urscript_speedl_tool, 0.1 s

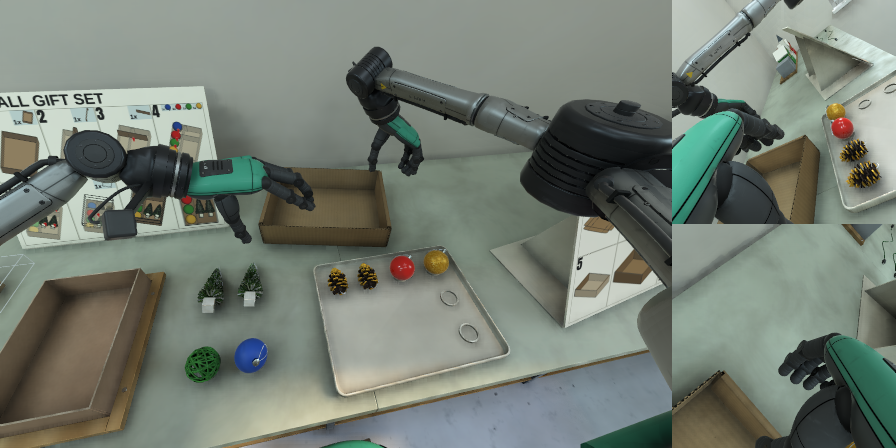R 134 359 539, -12 99 -4, 95 12 27, 63, tips 15 8 124, 21 86 125, 4 86 125, -13 87 122, -27 88 110. L -84 311 307, 41 90 13, -86 43 -28, 96, tips 15 12 123, 21 -104 125, 4 -106 125, -12 -107 122, -28 -105 102. Base. Head -14 38. Camera 481, 2 72 69, 100 -3 0

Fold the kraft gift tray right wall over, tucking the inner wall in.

speedl(in_tool([-0.100, -0.003, -0.101, -0.14, 0.00, -0.20]), a=5) # right
rq_move(61) # right
set_thumb([-0.002, -0.015, 0.000]) # right
set_index([0.000, 0.011, 0.000]) # right
set_middle([0.000, 0.013, 0.000]) # right
set_ring([0.000, 0.011, 0.000]) # right
set_little([-0.001, 0.015, -0.001]) # right
speedl(in_tool([0.000, 0.000, 0.000, 0.00, 0.00, 0.00]), a=5) # left
rq_move(0) # left
set_thumb([0.000, 0.000, 0.000]) # left
set_index([0.000, 0.000, 0.000]) # left
set_middle([0.000, 0.000, 0.000]) # left
set_ring([0.000, 0.000, 0.000]) # left
set_little([0.000, 0.000, 0.000]) # left
set_base([0.000, 0.000, 0.00])
set_head([0.00, 0.00])
